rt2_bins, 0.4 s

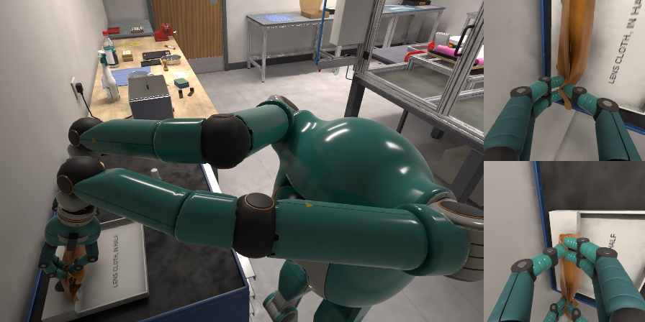R 569 -306 99, 39 -8 -92, -90 19 -40, 0, tips 0 -6 144, 12 7 145, -12 6 146. L 601 -167 98, 40 -8 -91, -89 19 -41, 0, tips 0 7 143, 12 -8 145, -12 -8 145. Base. Camera 472 309 619, -42 -69 -60, -85 53 -1

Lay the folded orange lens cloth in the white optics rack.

0 114 131 117 127 127 128 255 128 128 128 128 128 128 128 128 128 113 131 118 127 125 128 254 128 128 128 128 128 128 128 128 128 128 128 128
